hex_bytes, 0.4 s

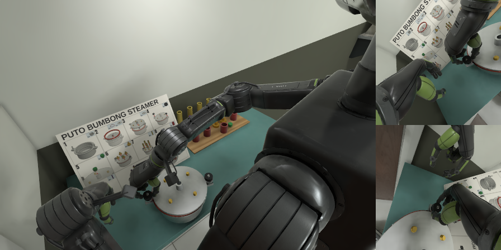R -161 544 337, -1 100 0, -98 -1 -19, 14, tips 16 27 124, 15 68 125, 6 45 79, -10 41 72, -21 39 64. L -245 499 263, 0 100 0, 35 0 -94, 36, tips 15 -21 124, 24 -72 125, 7 -72 125, -10 -40 66, -21 -39 60. Base. Camera 1470, -4 62 78, 100 6 0

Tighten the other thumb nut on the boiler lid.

800800800800800800D0E7468028008AB7F6802800800800800800800800800800800800800800800800A10800800800800800800800800800800800800800800800800800800
